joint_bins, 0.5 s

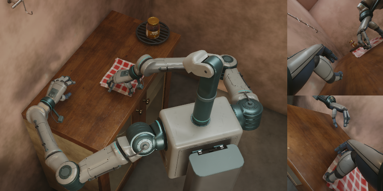R joints 79 13 96 96 -96 -65 39, 468 199 920, 3 7 -100, 43 90 8, 79, tips 15 1 122, 21 95 122, 4 95 123, -13 95 119, -28 95 102. L joints 151 114 28 90 -5 -63 -75, 515 413 957, 56 -52 -64, -47 44 -76, 41, tips 15 -16 122, 21 -73 123, 4 -72 123, -13 -73 120, -28 -79 107. Torso joints 779. Camera -656 421 2358, 59 -18 -79, -27 -96 1

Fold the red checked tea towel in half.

130 129 133 129 137 122 122 225 128 127 127 128 128 128 128 128 128 128 128 128 128 128 128 127 128 129 128 128 128 128 113 128 128 128 128 128 128 128 128 128 128 128 128 128 128 128 128
